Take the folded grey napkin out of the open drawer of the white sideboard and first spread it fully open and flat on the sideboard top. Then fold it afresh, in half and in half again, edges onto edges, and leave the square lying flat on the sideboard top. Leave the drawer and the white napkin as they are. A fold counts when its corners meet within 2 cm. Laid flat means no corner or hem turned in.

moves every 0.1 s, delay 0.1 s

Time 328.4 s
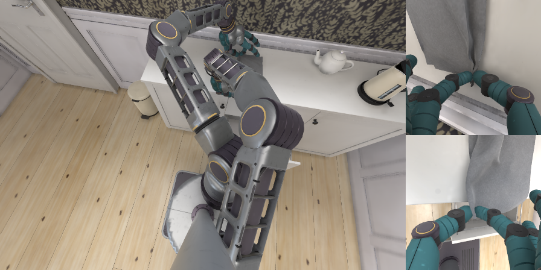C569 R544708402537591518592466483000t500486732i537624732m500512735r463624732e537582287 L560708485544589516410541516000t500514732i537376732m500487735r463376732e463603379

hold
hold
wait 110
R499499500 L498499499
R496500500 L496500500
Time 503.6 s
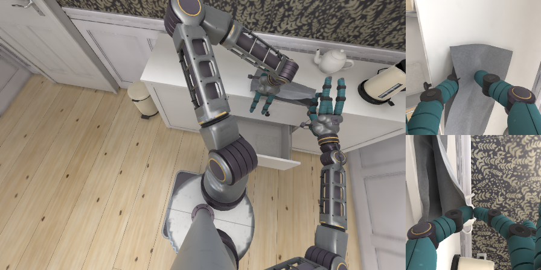C569 R657689383505500600500400500000t500483730i537642724m500510731r463624732e612683192 L590706417508586550516449585000t500516734i537336706m500489737r463336706e483582382

Lt500483493i500510508m500524489r500510508
Li500510508m500524489r500510508
Li500510507r500510508
Li500510507r500510507
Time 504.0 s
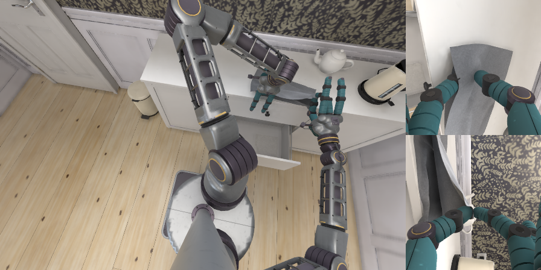C569 R657689383505500600500400500000t500483730i537642724m500510731r463624732e612683192 L590706417508586550516449585000t500516734i537346714m500490736r463345714e483582382

Li500511507r500511507
Li500511507r500511507
Li500511506r500511507
Li500511506r500511506
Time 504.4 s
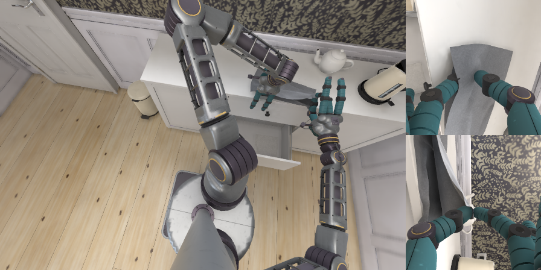C569 R657689383505500600500400500000t500483730i537642724m500510731r463624732e612683192 L590706417508586550516449585000t500516734i537359723m500490736r463358723e483582382

Li500511506r500508505
Li500510505r500506503
Lr500505502
Lr500502501
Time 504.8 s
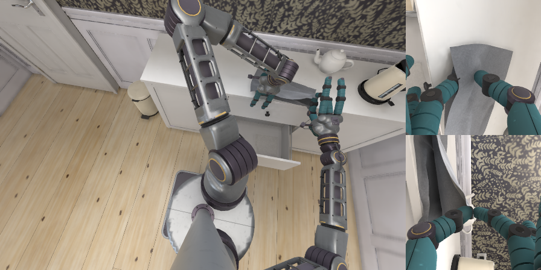C569 R657689383505500600500400500000t500483730i537642724m500510731r463624732e612683192 L590706417508586550516449585000t500516734i537372731m500490736r463369730e483582382

Lr500503501
Lr500503501
Lr500503501
Lr500502500
Lr500501500
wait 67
R500496500 L499492501497500500500
